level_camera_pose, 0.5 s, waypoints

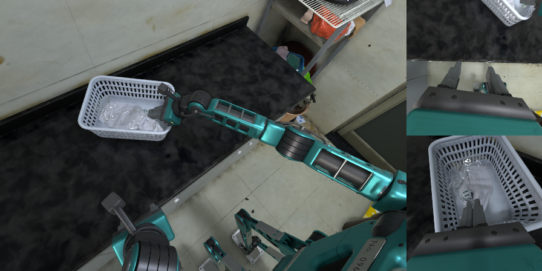R -82 657 397, -72 68 17, 15 -9 98, 5. L -64 519 39, -22 91 36, 86 0 51, 58. Camera 756, 13 89 44, 99 -15 0
R479664349428568517515491598005 L484630260478591536586500551058

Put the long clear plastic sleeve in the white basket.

R479664349428568517515491598059
